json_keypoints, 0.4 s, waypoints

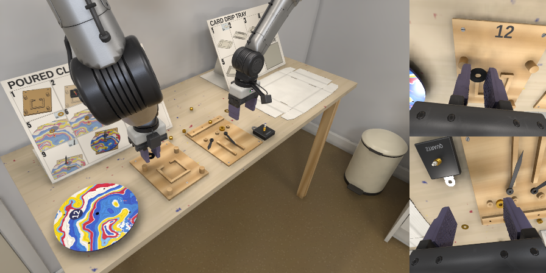R -61 -294 91, 0 0 -100, 22 97 0, 72. L 71 21 59, 0 0 -100, -33 -94 0, 23. Base. Camera -399 448 624, 43 -65 -63, -83 -56 1
{"right": {"points": [-60.6, -294.8, 210.5, -71.0, -339.2, 90.4, -50.5, -249.6, 90.7]}, "left": {"points": [70.8, 21.0, 179.4, 63.4, 0.2, 59.5, 77.8, 41.0, 59.3]}, "base": [0.0, 0.0, 0.000]}

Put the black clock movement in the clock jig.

{"right": {"points": [-135.6, -329.6, 191.2, -146.3, -374.1, 71.1, -125.0, -284.6, 71.3]}, "left": {"points": [96.6, 133.9, 198.7, 91.0, 124.9, 78.8, 101.5, 141.9, 78.7]}, "base": [-0.1, 0.1, 0.000]}
